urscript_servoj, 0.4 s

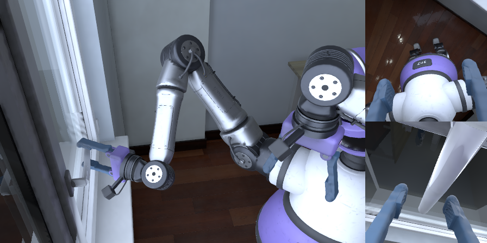R joints -5 140 -8 132 -135 100 -140, 374 -579 1318, 23 -97 0, 0 0 100, 55. L joints 147 -5 -86 57 -37 115 -103, 302 -61 1482, 0 0 -100, 0 -100 0, 100. Torso joints 327. Camera 782 37 1950, -64 -47 -61, -59 81 -1
servoj([-0.0807, 2.4437, -0.1438, 2.2953, -2.3590, 1.7428, -2.4399]) # right
rq_move(115) # right
servoj([2.5726, -0.0876, -1.5061, 0.9914, -0.6433, 2.0114, -1.8039]) # left
rq_move(0) # left
set_torso([0.327])

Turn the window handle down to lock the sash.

rq_move(221) # right
